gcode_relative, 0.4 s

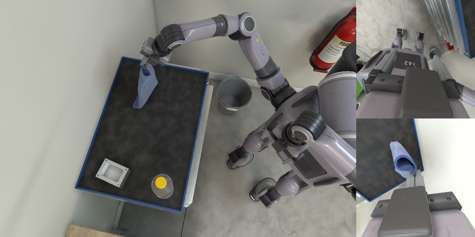R 465 -580 281, 37 -38 -85, 55 -65 53, 6. L 274 -55 293, 0 0 -100, 0 -100 0, 94. Camera 655 -55 1070, -20 -31 -93, -84 54 0

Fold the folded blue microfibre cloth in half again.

T1 G91 G1 X-33.5 Y30.7 Z-36.0 A5.8 B5.7 C0.4 S0.0
